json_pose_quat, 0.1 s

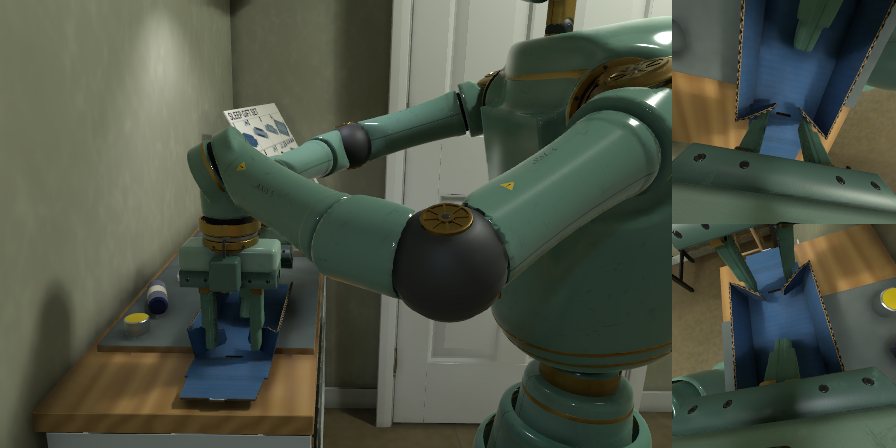R 537 115 28, 3 64 -77, 100 -4 1, 0. L 539 216 39, 0 1 -100, -100 3 0, 42. Base. Camera 425 818 349, -1 -96 -26, -100 1 1
{"right": {"position": [0.537, 0.115, 0.028], "rotation": [0.234, -0.676, -0.654, -0.246], "gripper": 0.000}, "left": {"position": [0.539, 0.216, 0.039], "rotation": [0.002, -0.698, 0.717, 0.002], "gripper": 0.042}, "base": [0.000, 0.000, 0.000]}

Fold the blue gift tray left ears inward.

{"right": {"position": [0.537, 0.114, 0.017], "rotation": [0.230, -0.680, -0.654, -0.238]}, "left": {"position": [0.540, 0.212, 0.039], "rotation": [-0.002, -0.698, 0.716, 0.002], "gripper": 0.040}}
